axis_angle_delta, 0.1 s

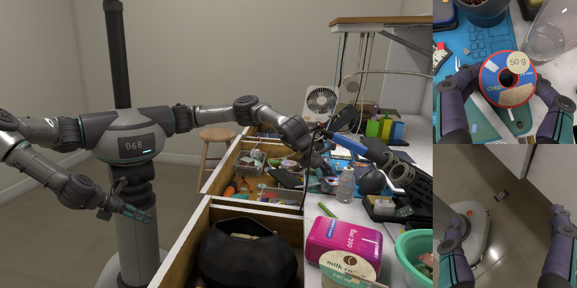R 283 -57 714, -8 78 -62, 98 18 10, 83, tips 0 -50 96, 8 49 97, -8 49 97. L 508 394 783, 55 33 -76, 52 -86 0, 44, tips 0 31 96, 8 -24 97, -8 -26 97. Camera 978 -223 1137, -82 47 -32, 50 87 0

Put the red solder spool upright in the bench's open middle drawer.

right position: 0.0 0.0 0.0
left position: -0.5 -0.2 1.5; rotation: -0.01 0.04 -1.00 0.5; gripper: 3.0; thumb: 0.0 -1.5 -0.2; index: 0.0 1.2 -0.2; middle: 0.0 1.3 -0.3
